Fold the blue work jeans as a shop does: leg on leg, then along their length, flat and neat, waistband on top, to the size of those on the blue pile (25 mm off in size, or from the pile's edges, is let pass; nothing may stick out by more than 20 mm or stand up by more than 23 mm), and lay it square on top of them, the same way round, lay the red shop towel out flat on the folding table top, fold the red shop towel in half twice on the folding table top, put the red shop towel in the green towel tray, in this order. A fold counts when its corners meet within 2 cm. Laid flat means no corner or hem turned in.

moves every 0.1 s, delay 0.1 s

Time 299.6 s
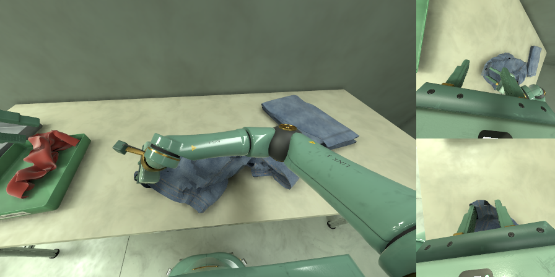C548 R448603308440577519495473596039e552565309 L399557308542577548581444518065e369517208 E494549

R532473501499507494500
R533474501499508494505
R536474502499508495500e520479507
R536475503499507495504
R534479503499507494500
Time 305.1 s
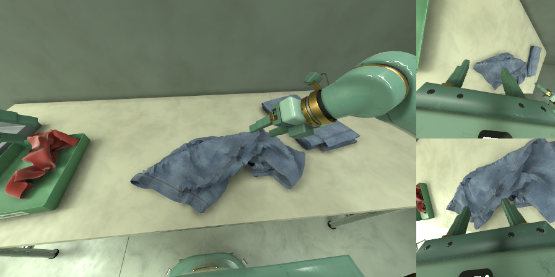C548 R540571321457583536590540517066e628551278 L399557307542577548581444518065e367527209 E494549

Le498513503
Le498512503
Le499510503
Le499508503
L500501499
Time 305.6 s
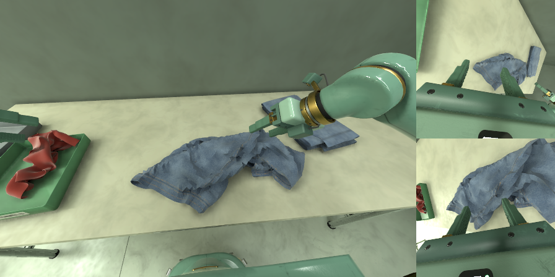C548 R541571321457583536590540517066e627552278 L399557307542577548581444518065e366532210 E494549

L502499500500500501500e498507503
L515505498498500503500
L530509497498501505500
L536513498497501506500
L535512499497501506500
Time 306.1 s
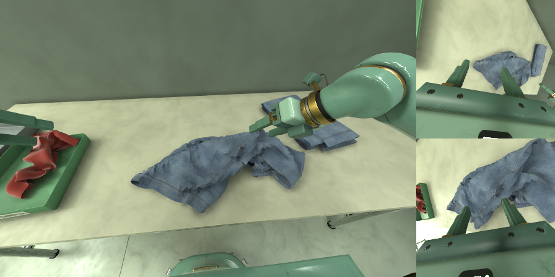C548 R540571321457583536590540517066e627552278 L409560307537581546585450519065e365535215 E494549

L535511497497501506500
L535511495497501506500
L535511495497501506500
L534512496497501506500
L533512495497501505500e503502534
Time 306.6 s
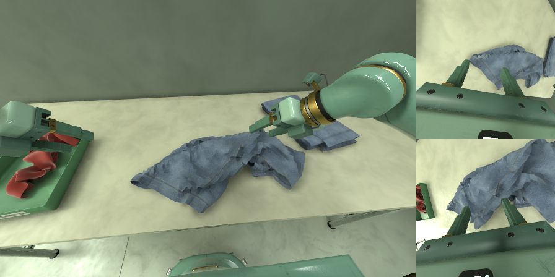C548 R540571321457583536590540517066e627552278 L428567305528587540590461520065e365537229 E494549

L533513494496502505500
L533513495497502506500
L533514495497503506500
L532514495497506507500
L532514494497510507500
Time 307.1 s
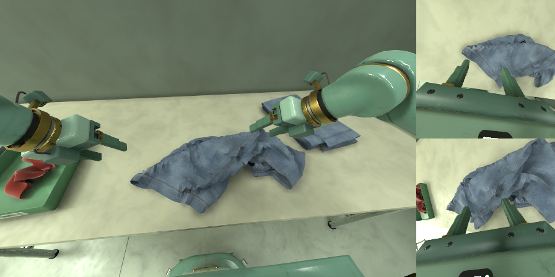C548 R540570321457583536590540517066e627552278 L446574303520592534595473517065e370537251 E494549

L532514495497513507500
L532514494497514507500
L531514494497513506500
L530515494497513506500
L528516495497513507500
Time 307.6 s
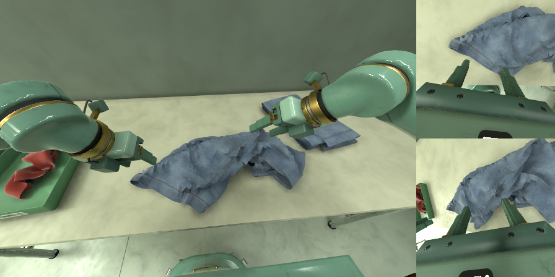C548 R540571320457583536590540517066e627552278 L462582299515596524599485495065e381538272 E494549

L528516495498513507500
L528517493498513507500
L526517492497512506500
L525515493497512506500
L524513493498512506500
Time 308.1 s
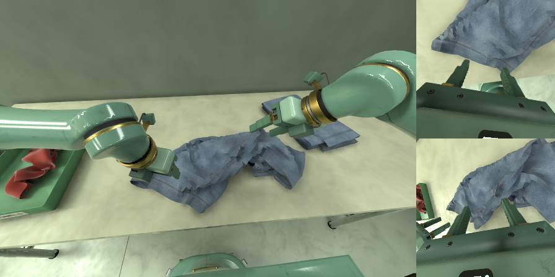C548 R540570320457583536590540517066e627552278 L476592296507598516596497472065e398539287 E494549

L516508495499508504500
hold
hold
hold
hold
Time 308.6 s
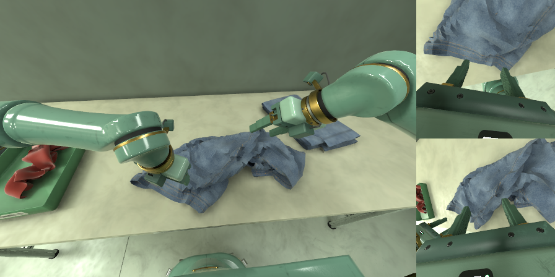C548 R541570320457583536590540517066e627552278 L480594295505599515594500466065e403539291 E494549

hold
L500500500
hold
hold
L500499500
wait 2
L502509498498500500500
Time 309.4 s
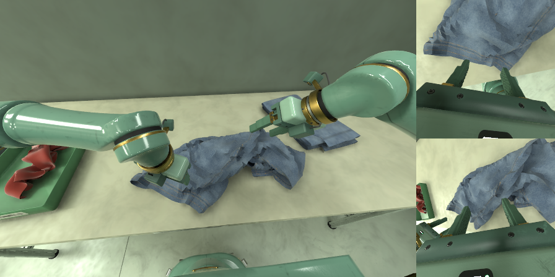C548 R541571320457583536590540517066e627552278 L480594295505599515594500466065e403539291 E494549

L504519496497500501500
L505523495497500501500
L504523495497500501500
L504522495497500501500
L504522494497500501503
